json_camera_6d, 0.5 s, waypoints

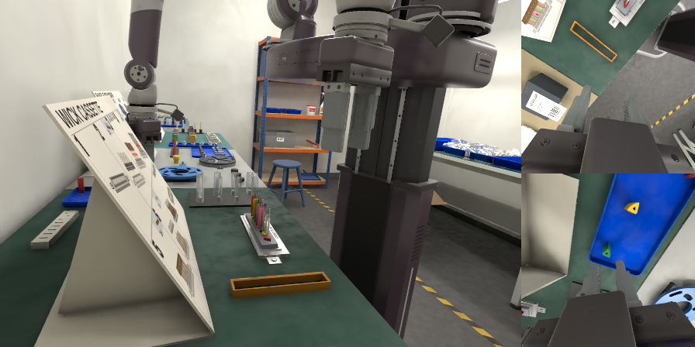R -291 -15 778, -5 97 24, -71 -21 68, 24. L 115 -44 417, -6 97 24, 76 -11 64, 50. Base. Camera 284, 6 -97 -24
{"right": {"position": [-0.291, -0.015, 0.778], "rotation": [-0.705, 0.136, -0.696, -0.707, -0.210, 0.676], "gripper": 0.024}, "left": {"position": [0.115, -0.044, 0.417], "rotation": [-0.648, -0.223, 0.728, 0.759, -0.109, 0.642], "gripper": 0.050}, "base": [0.000, 0.000, 0.000]}

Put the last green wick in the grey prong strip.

{"right": {"position": [-0.300, 0.003, 0.777], "rotation": [-0.717, 0.124, -0.686, -0.694, -0.218, 0.686], "gripper": 0.024}, "left": {"position": [0.115, -0.044, 0.418], "rotation": [-0.648, -0.223, 0.728, 0.759, -0.110, 0.642], "gripper": 0.050}, "base": [0.000, 0.000, 0.000]}
